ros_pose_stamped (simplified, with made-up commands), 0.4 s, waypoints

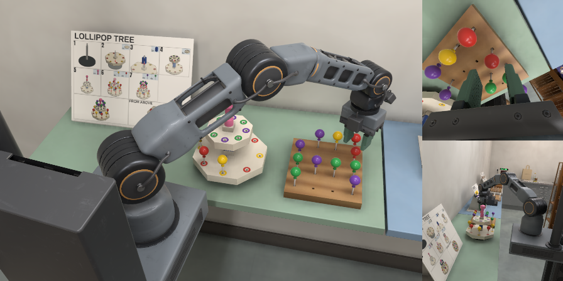R 477 -421 120, -5 0 -100, -41 -91 2, 39. Base. Camera -426 -391 894, 68 30 -67, 35 -94 -6
pose: {position: {x: 0.4772, y: -0.4206, z: 0.1197}, orientation: {x: 0.978, y: -0.208, z: -0.024, w: 0.006}}
gripper: {position: 0.0388}
base: {forward: 0.0000, left: 0.0000, turn_left: 0.000}

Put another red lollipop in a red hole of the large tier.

pose: {position: {x: 0.4789, y: -0.4200, z: 0.0828}, orientation: {x: 0.978, y: -0.208, z: -0.022, w: 0.007}}
